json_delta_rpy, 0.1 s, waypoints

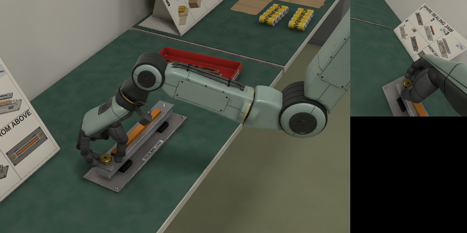R 540 402 920, 0 -1 -100, 66 75 0, 37, tips 19 28 149, 31 84 150, 8 84 150, -14 49 80. Camera -263 870 1737, 60 -52 -61, -68 -74 -4

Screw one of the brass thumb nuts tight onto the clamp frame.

{"arm": {"position": {"x": -0.4, "y": 0.1, "z": 0.1}, "rotation": {"roll": 0.1, "pitch": 0.1, "yaw": 0.1}, "thumb": {"thumb_x": -0.2, "thumb_y": -0.4, "thumb_z": 0.0}, "index": {"index_x": 0.0, "index_y": 0.9, "index_z": 0.0}, "middle": {"middle_x": 0.0, "middle_y": -0.3, "middle_z": 0.0}, "ring": {"ring_x": 0.0, "ring_y": 0.0, "ring_z": 0.1}}}
